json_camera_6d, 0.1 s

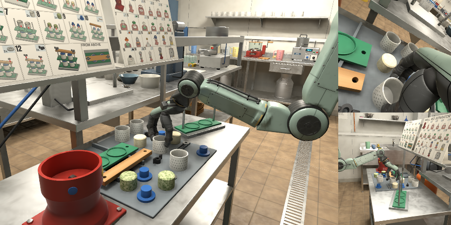R -31 100 921, -4 95 31, -63 -27 73, 52, tips 20 19 149, 30 91 150, 8 91 150, -13 49 73. Base. Camera 442, 4 -95 -31
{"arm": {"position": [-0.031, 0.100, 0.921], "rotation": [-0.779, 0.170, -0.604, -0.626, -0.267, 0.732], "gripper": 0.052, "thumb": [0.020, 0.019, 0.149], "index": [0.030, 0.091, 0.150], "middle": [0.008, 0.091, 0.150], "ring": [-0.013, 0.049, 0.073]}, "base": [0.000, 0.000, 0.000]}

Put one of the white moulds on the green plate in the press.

{"arm": {"position": [-0.023, 0.077, 0.918], "rotation": [-0.779, 0.169, -0.604, -0.626, -0.268, 0.732], "gripper": 0.038, "thumb": [0.020, 0.032, 0.147], "index": [0.030, 0.084, 0.149], "middle": [0.008, 0.084, 0.149], "ring": [-0.013, 0.050, 0.071]}, "base": [0.000, 0.000, 0.000]}
